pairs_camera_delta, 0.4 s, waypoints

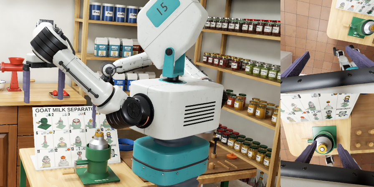R -170 143 1702, -11 97 22, 97 5 22, 73. L -361 17 1401, -8 98 20, 72 -8 69, 128. Base. Camera 1530, 8 -98 -20

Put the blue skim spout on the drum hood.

R: position x=+56 y=-35 z=+137 rotation rx=+10.0 ry=-21.9 rz=+2.5 grip=+55 | L: position x=+0 y=+0 z=+0 | base forward=+0 left=+0 turn_left=+0.0
